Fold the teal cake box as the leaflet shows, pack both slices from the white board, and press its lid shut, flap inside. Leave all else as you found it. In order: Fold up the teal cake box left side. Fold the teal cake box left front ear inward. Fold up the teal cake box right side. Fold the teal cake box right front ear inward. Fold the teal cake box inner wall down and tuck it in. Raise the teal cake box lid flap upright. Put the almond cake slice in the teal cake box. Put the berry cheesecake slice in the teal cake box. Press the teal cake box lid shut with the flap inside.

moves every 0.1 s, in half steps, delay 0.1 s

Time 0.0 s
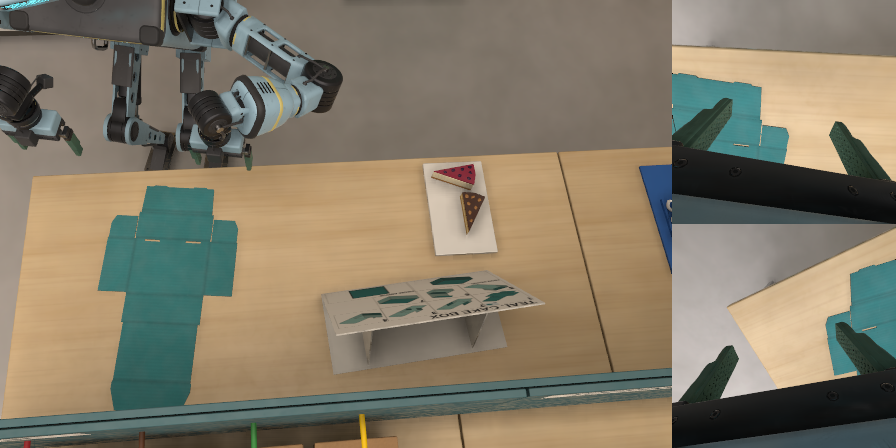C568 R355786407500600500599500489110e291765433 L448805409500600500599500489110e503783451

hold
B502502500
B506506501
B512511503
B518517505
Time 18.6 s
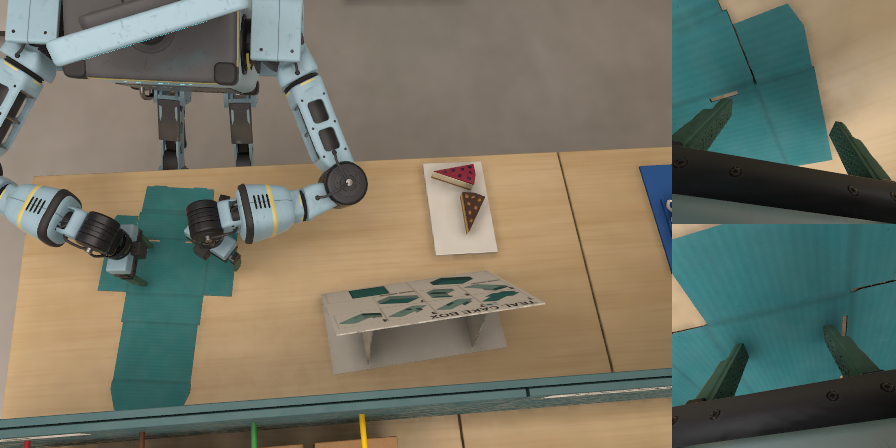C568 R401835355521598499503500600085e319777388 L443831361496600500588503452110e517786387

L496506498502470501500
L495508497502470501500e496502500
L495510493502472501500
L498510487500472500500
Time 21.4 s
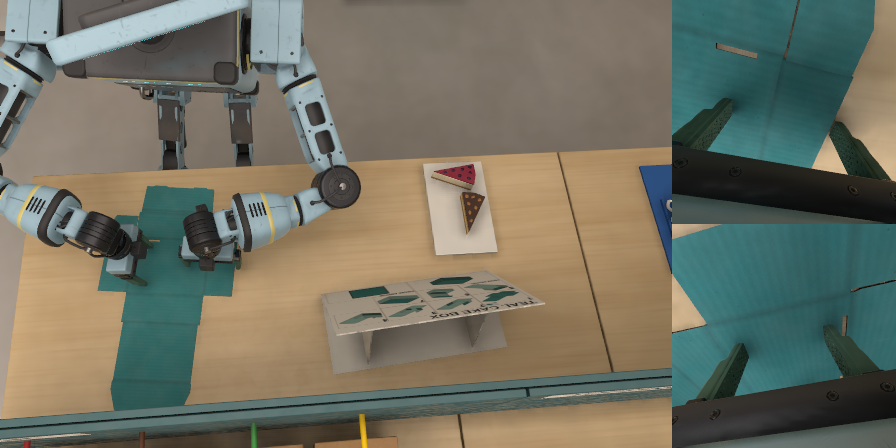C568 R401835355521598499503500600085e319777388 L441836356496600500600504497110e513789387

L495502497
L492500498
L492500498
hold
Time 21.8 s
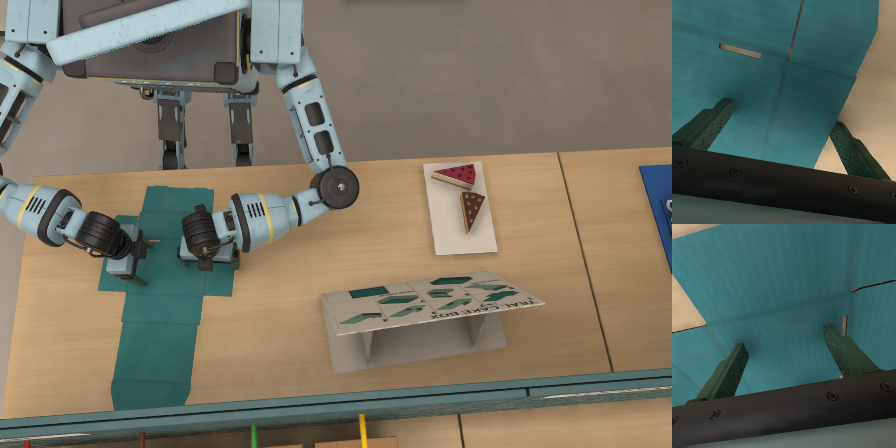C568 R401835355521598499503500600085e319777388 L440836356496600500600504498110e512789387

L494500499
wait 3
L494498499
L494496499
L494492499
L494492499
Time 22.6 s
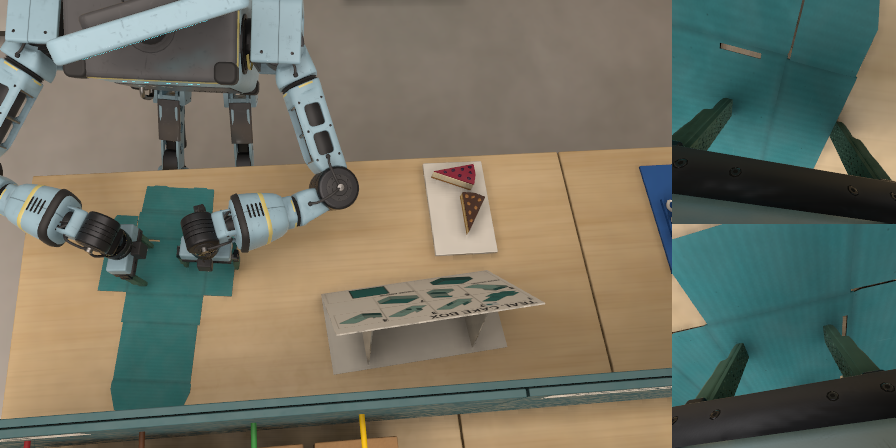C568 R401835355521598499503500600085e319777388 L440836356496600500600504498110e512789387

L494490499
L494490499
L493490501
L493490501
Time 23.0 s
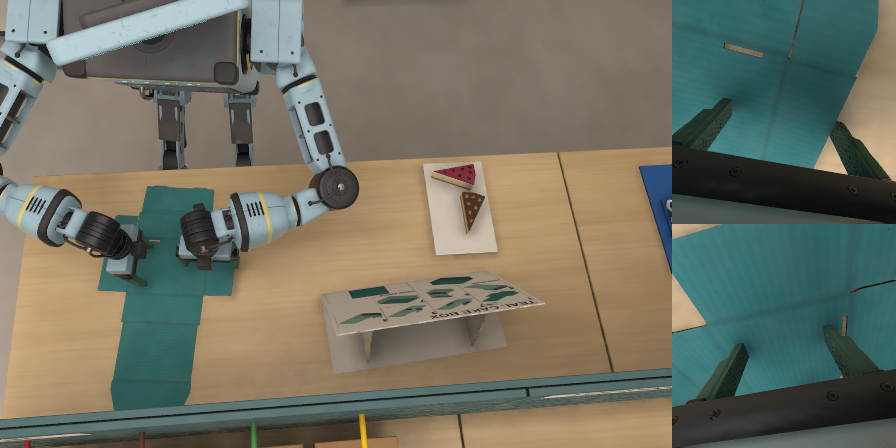C568 R401835355521598499503500600085e319777388 L440834356496600500600504498110e512788386

L491490500
L491490500
L491492500
hold
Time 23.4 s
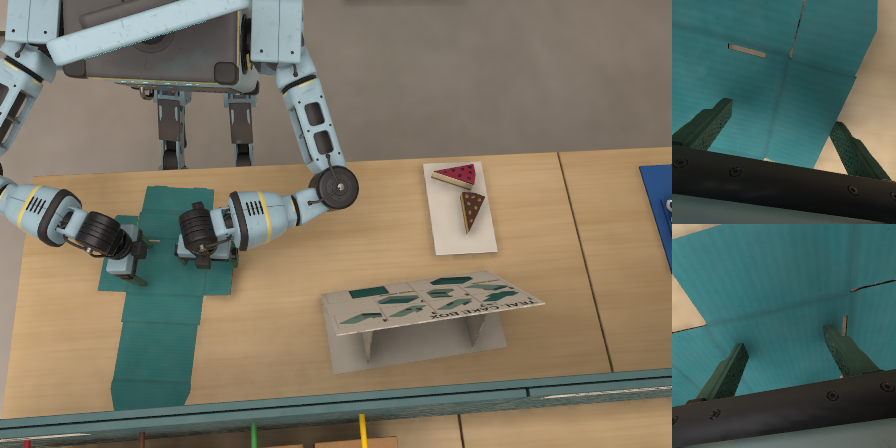C568 R401835355521598499503500600085e319777388 L439832356496600500600504498110e512788386

hold
hold
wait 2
L491496500
L491494500
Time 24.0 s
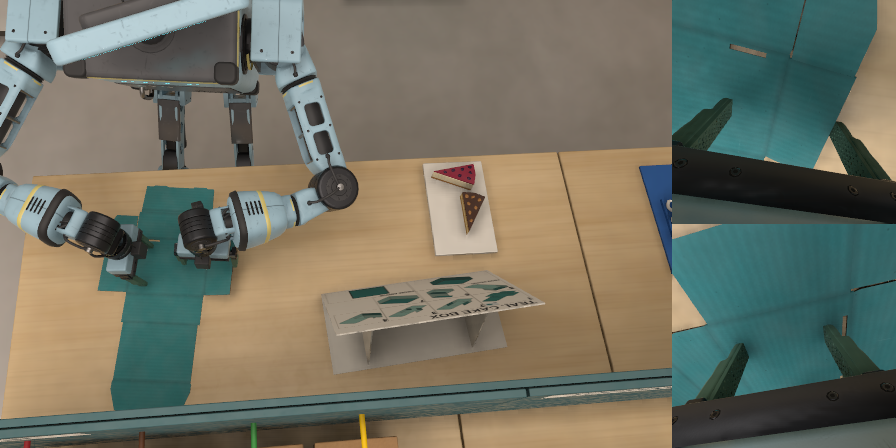C568 R401835355521598499503500600085e319777388 L439831356497600500600503497110e512788386

L488490501
L487488500
L485488499
L485488499
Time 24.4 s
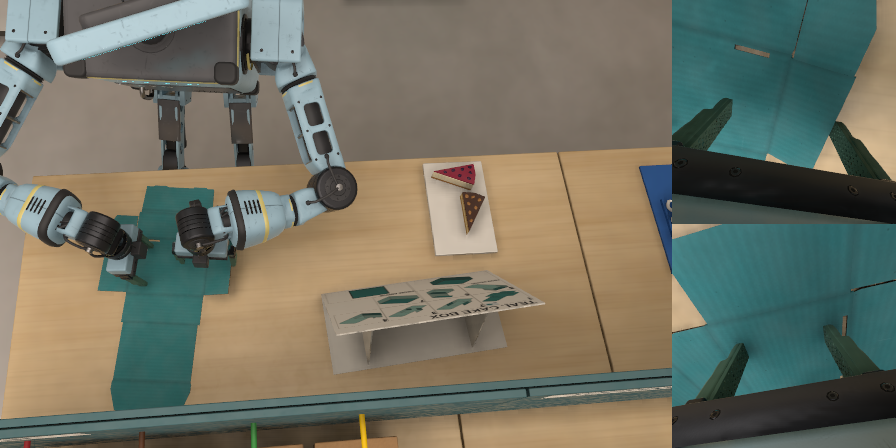C568 R401835355521598499503500600085e319777388 L438829356497600500600503498110e511787385

L484488501
L484488501
L482488500
L482488500
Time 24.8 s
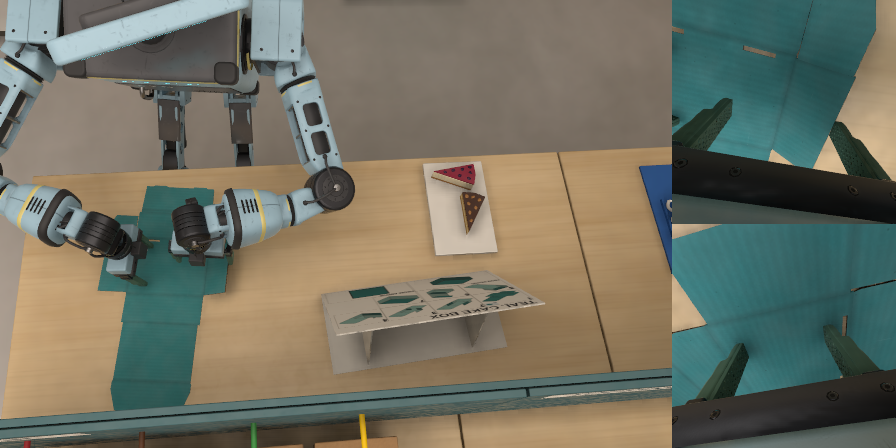C568 R401835355521598499503500600085e319777388 L437826356497600500600503498110e509786384

L480490499
L480492499
L480494499
L482496500
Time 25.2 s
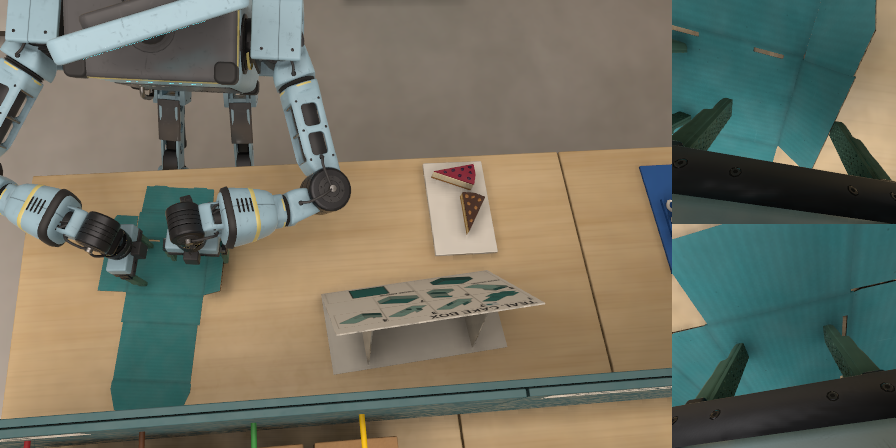C568 R401835355521598499503500600085e319777388 L434824356497600500600503498110e507785382

hold
hold
L491504500
hold
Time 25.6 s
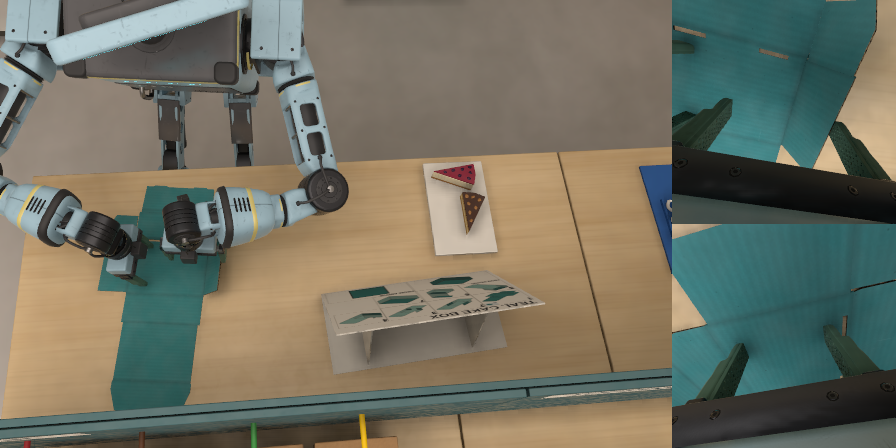C568 R401835355521598499503500600085e319777388 L433823356497600500600503498110e506784382

hold
hold
L494502499
L491498500499500506500
L488494501500500509500
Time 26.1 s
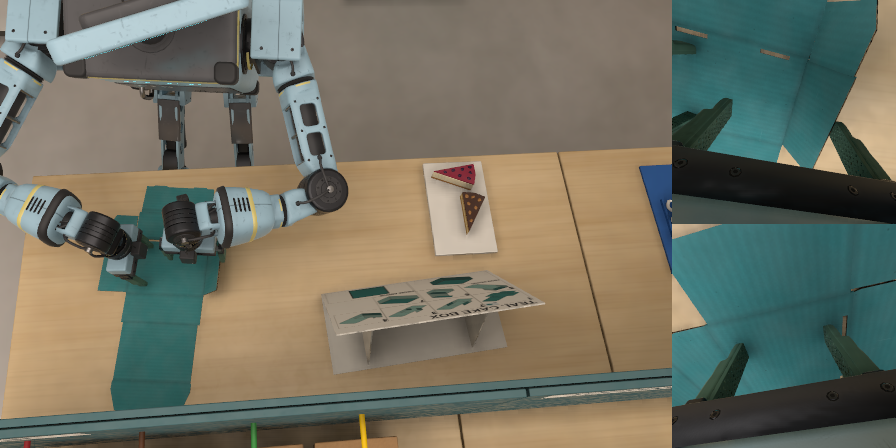C568 R401835355521598499503500600085e319777388 L433823356496600500600504498110e506784382

L487494500500502509500
L486496502501502507500
L482496500502500510500
L483498498502500510500
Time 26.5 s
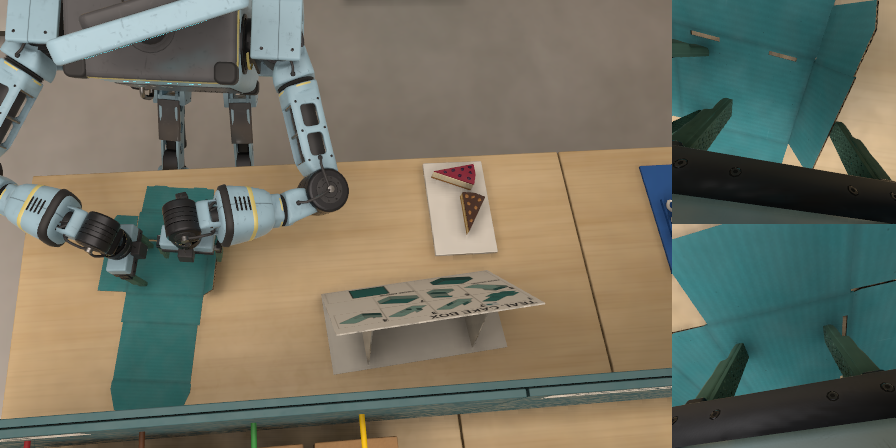C568 R401835355521598499503500600085e319777388 L431821357491600500600509497110e506785382

L485498499501500507500
L485498499501500507500
L487502500
L488504501500500504500
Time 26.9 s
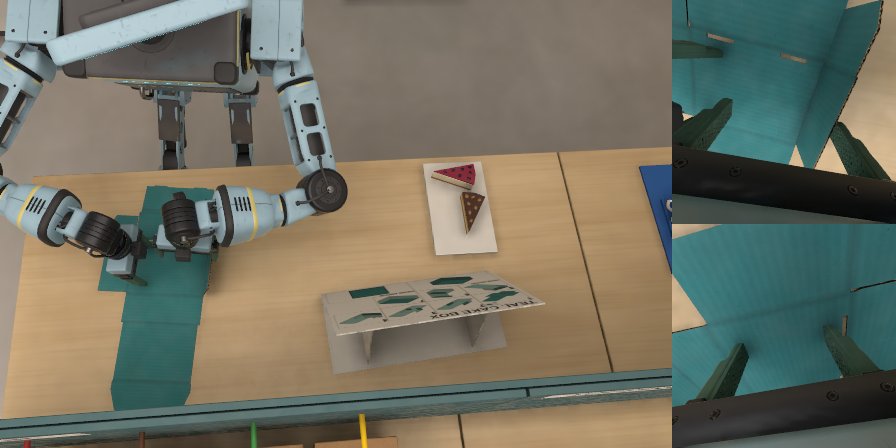C568 R401835355521598499503500600085e319777388 L428820357488599500599512497110e505785382

hold
hold
L496502498501500503485
L496504498
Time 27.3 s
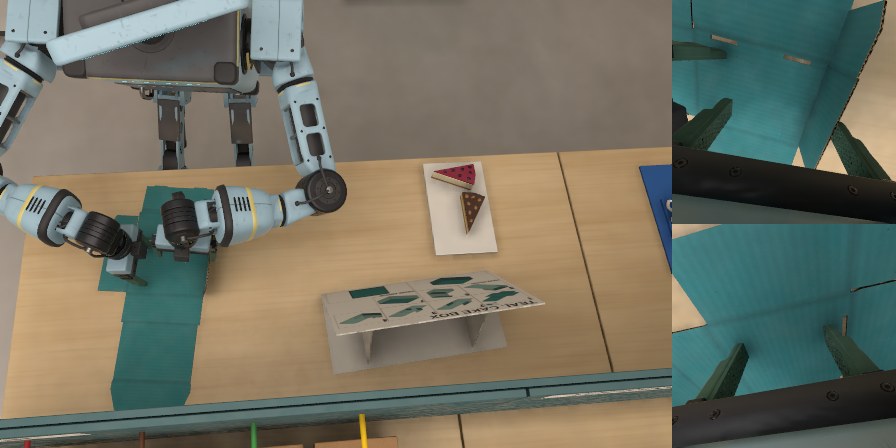C568 R401835355521598499503500600085e319777388 L427820357487599500599513497105e505786382

L498504499500500500475
L498506499
L496506498499500502483
L499506497
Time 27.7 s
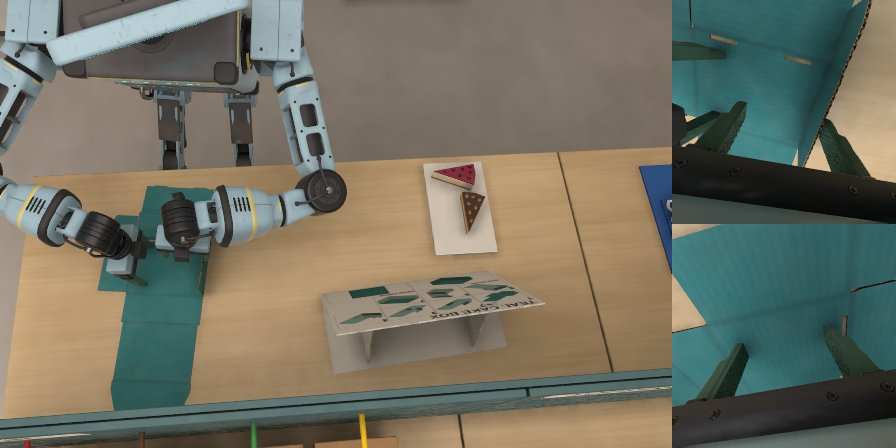C568 R401835355521598499503500600085e319777388 L427821357487599500599513497067e505786382

L499506497499500502483
L498506499
L498506499502500501483
L498506499
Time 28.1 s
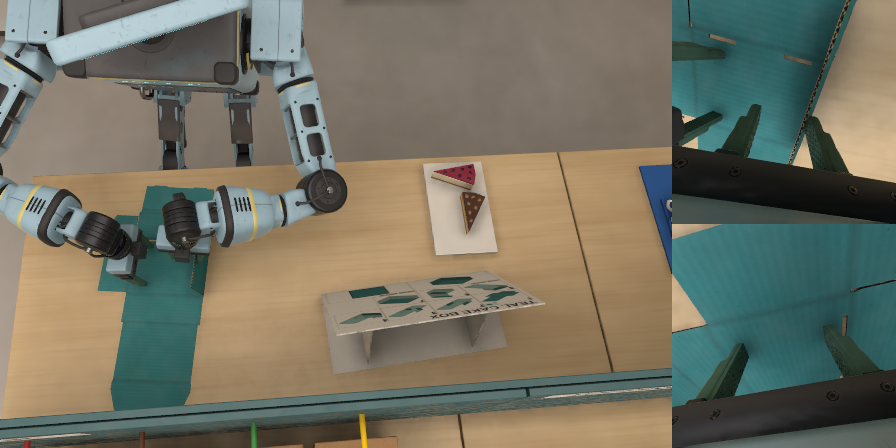C568 R401835355521598499503500600085e319777388 L427822357486599500599514497037e505787383

L496504498
L499504497
hold
hold
hold
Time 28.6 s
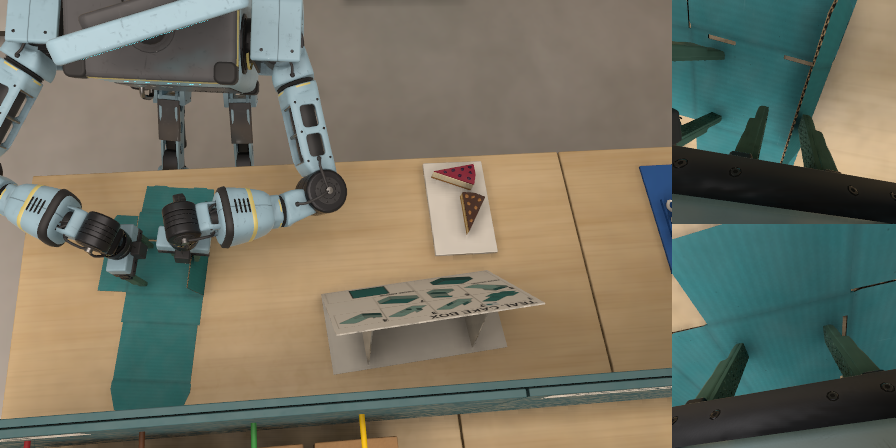C568 R401835355521598499503500600085e319777388 L427823357486599500599514497035e505787383

hold
hold
hold
L498502499500500500520
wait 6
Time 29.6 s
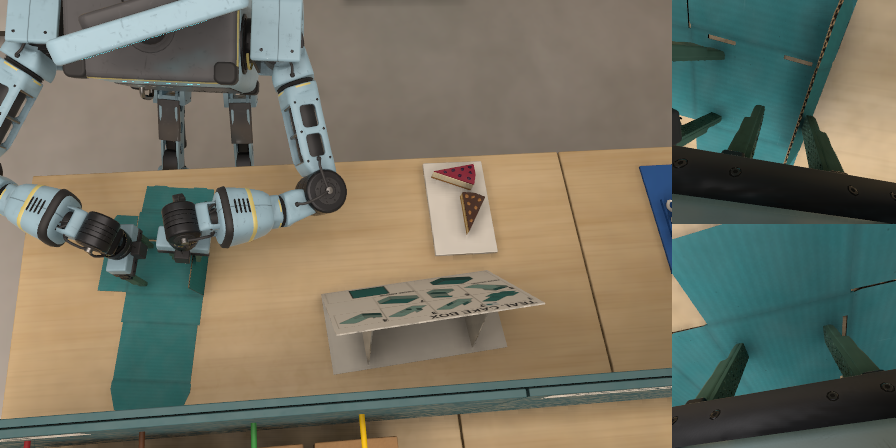C568 R401835355521598499503500600085e319777388 L427823357486599500599514497055e505787383

hold
L499502497500500500520
hold
hold
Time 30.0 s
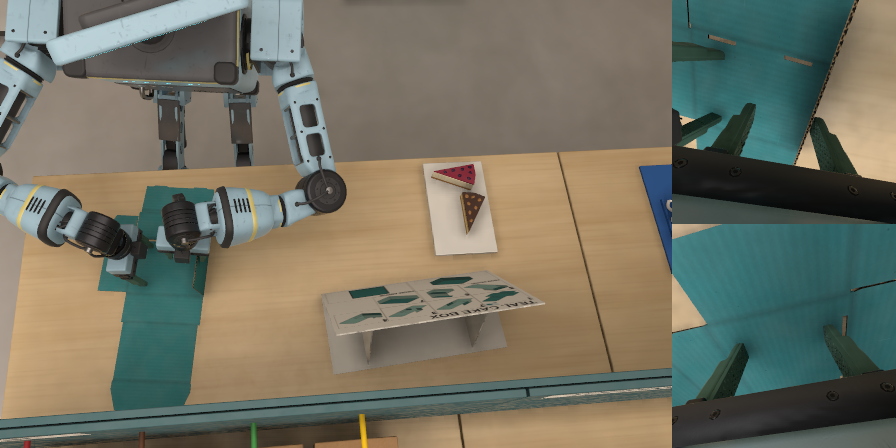C568 R401835355521598499503500600085e319777388 L427823357487599500599513497075e505787383

hold
L501502498499500502519
hold
hold
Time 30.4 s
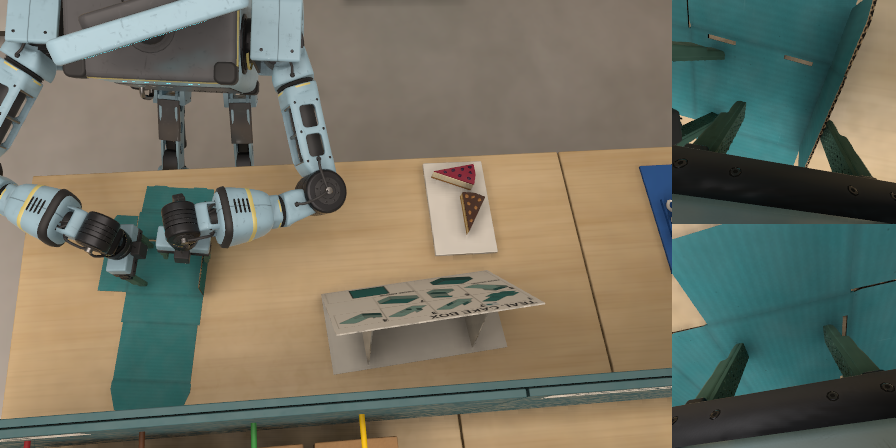C568 R401835355521598499503500600085e319777388 L427823357486599500599514497095e505787383

hold
L498502499500500500505
hold
hold
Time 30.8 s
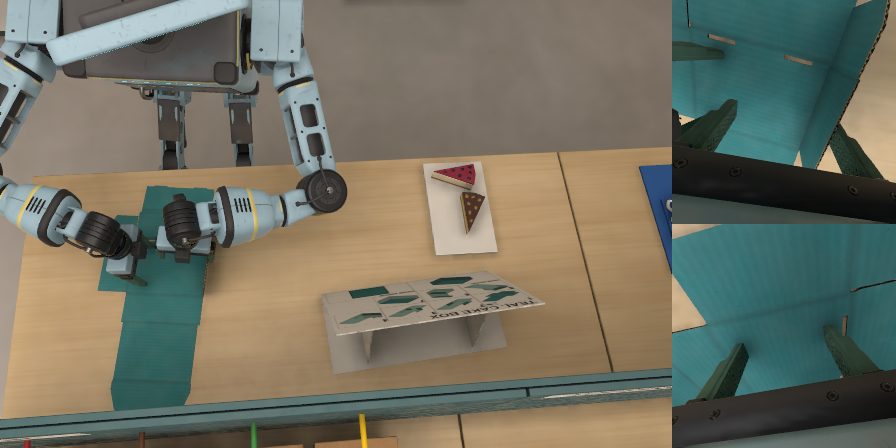C568 R401835355521598499503500600085e319777388 L427823357486599500599514497100e505787383

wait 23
L501500498502500501482
hold
hold
hold
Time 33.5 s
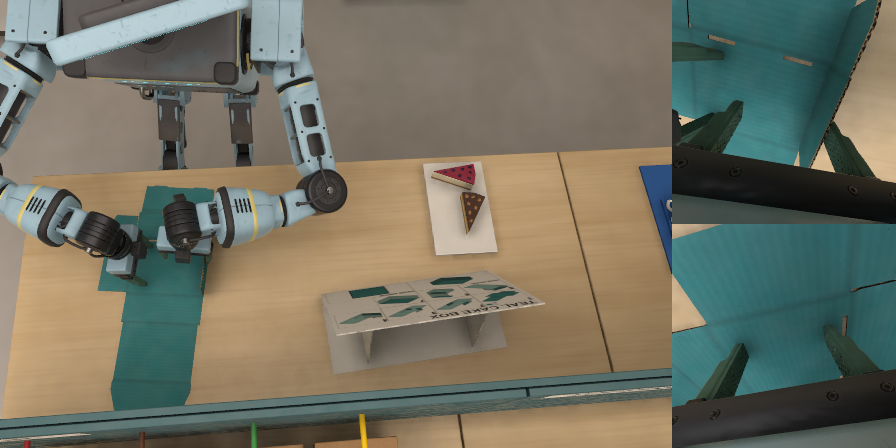C568 R401835355521598499503500600085e319777388 L427823357486599500599514497082e505787383

L499500497500500500482
hold
hold
hold
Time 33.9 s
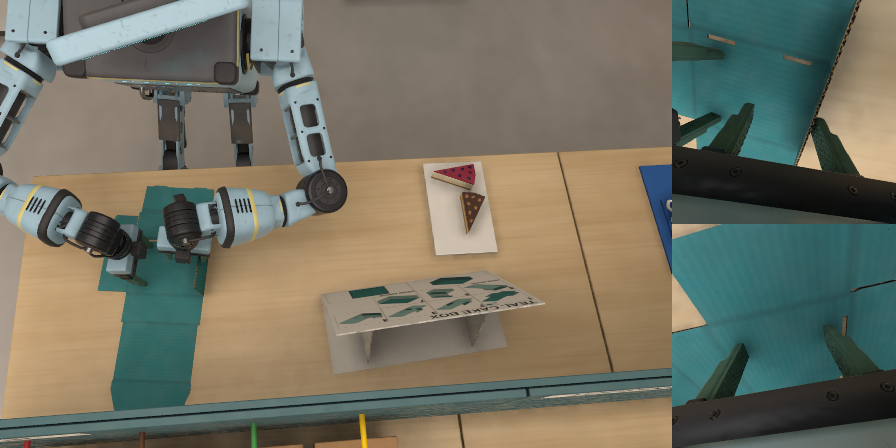C568 R401835355521598499503500600085e319777388 L427823357486599500599514497065e505787383

L498502499500500500481
hold
hold
hold
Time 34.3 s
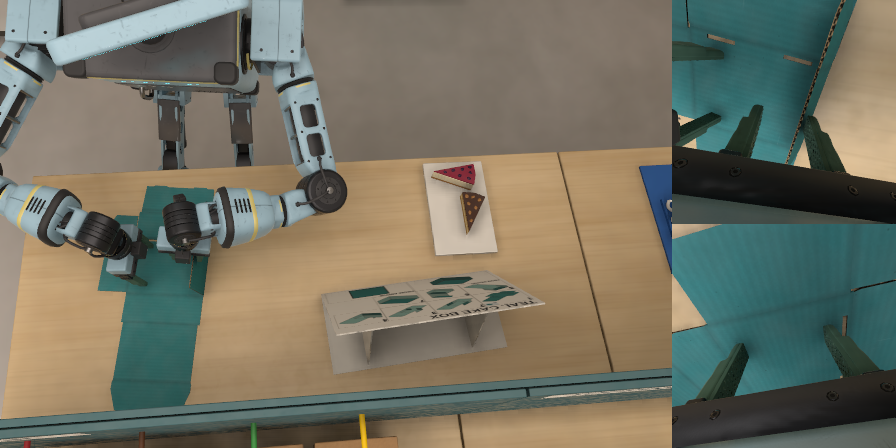C568 R401835355521598499503500600085e319777388 L427823357486599500599514497046e505787383

L498500499500500500484
hold
hold
hold
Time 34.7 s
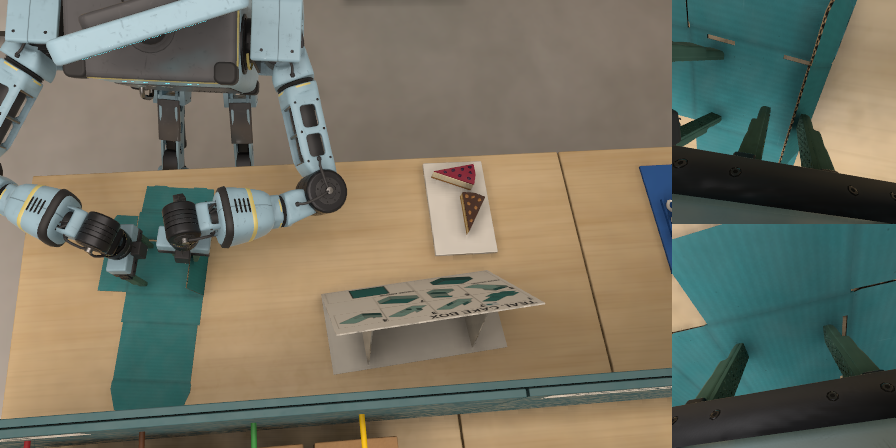C568 R401835355521598499503500600085e319777388 L427823357486599500599514497031e505787383

hold
L499502497
L495504497500500504500
L489506499501500512500
L485510499501500516500
L483510498501500519500
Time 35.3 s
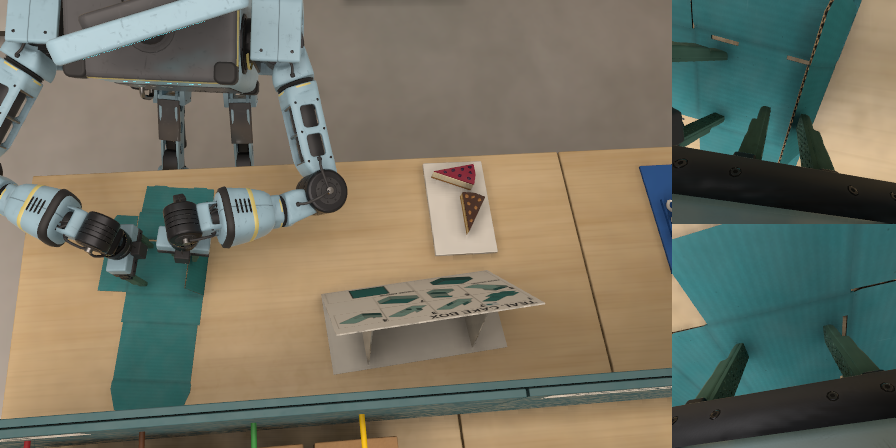C568 R401835355521598499503500600085e319777388 L426823357481598500598519497031e506789384

L483510498501500521500e516514513
L485510499501500521500
L487512500500500518500
L488514498501500516500
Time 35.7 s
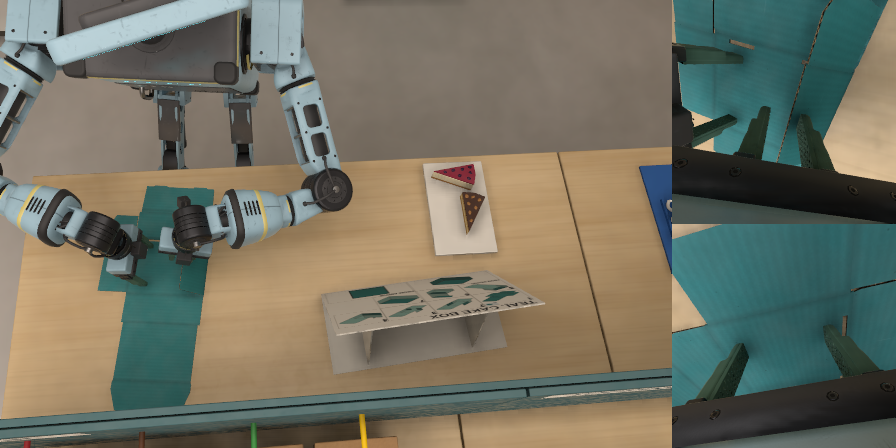C568 R401835355521598499503500600085e319777388 L423825357467594501594533497031e509792387

L487516500502500514500
L487520500501500512500
L487524500500500509500
L487526500501500507500
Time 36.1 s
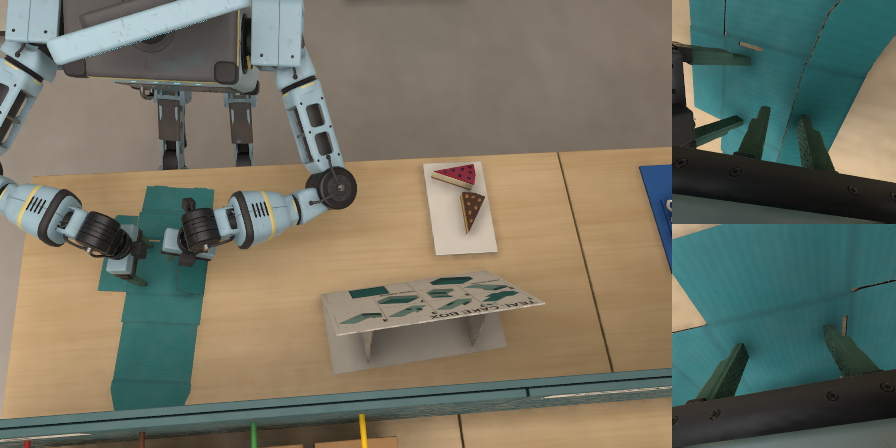C568 R401835355521598499503500600085e319777388 L421827357459591501591541497031e511795389

L487526500502500505500
L488528498
L489528499
hold
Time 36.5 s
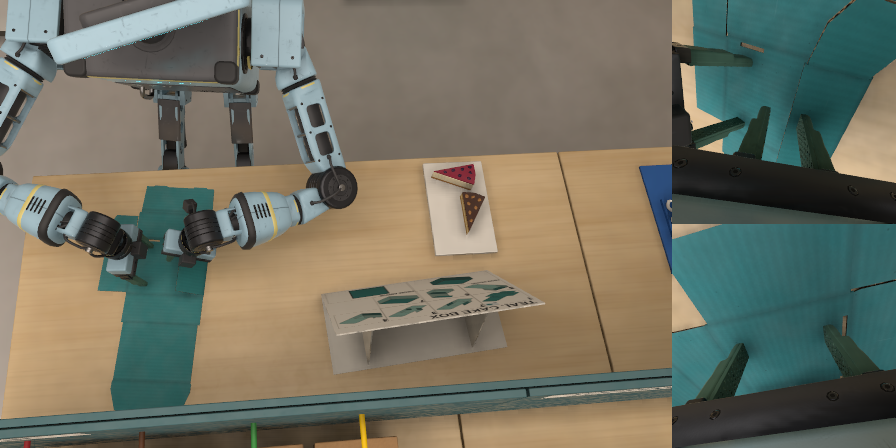C568 R401835355521598499503500600085e319777388 L420829357457590501590543497031e511796390

hold
hold
hold
hold
